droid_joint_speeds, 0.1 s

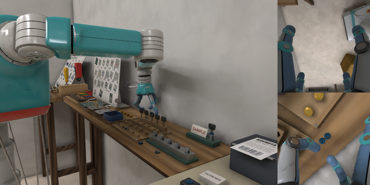R joints 78 48 -80 81 85 -77 74, 549 -241 35, 6 -3 -100, 90 -42 7, 21, tips 0 -17 111, 95 0 110, 0 17 111, -95 0 110. L joints 70 126 -63 123 -65 86 -49, 270 502 237, 0 0 -100, 42 -91 0, 126, tips 0 73 123, 73 0 123, 0 -73 123, -73 0 123. Torso joints 405. Base. Camera -240 -864 294, 75 64 -18, 65 -76 0

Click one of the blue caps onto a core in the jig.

[-0.02, -0.01, -0.01, -0.01, -0.02, 0.02, 0.00, 0.83, 0.000, 0.000, 0.000, 0.000, 0.000, 0.000, 0.000, 0.000, 0.000, 0.000, 0.000, 0.000, 0.00, -0.01, 0.01, 0.00, 0.00, 0.01, 0.01, 0.00, 0.000, 0.000, 0.000, 0.000, 0.000, 0.000, 0.000, 0.000, 0.000, 0.000, 0.000, 0.000, 0.000, 0.000, 0.000, 0.00]
